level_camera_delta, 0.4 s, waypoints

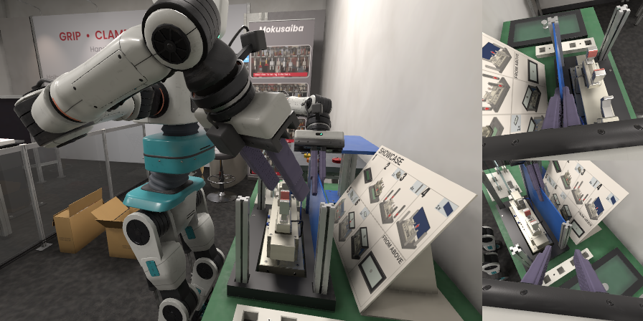R 70 139 380, 48 77 42, 65 0 -76, 48. L 198 240 621, -12 79 -60, -98 0 19, 4. Base. Camera 1223, 0 25 97, 100 0 0

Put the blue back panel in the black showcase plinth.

R500500500 L500501501501500500526 B501500500
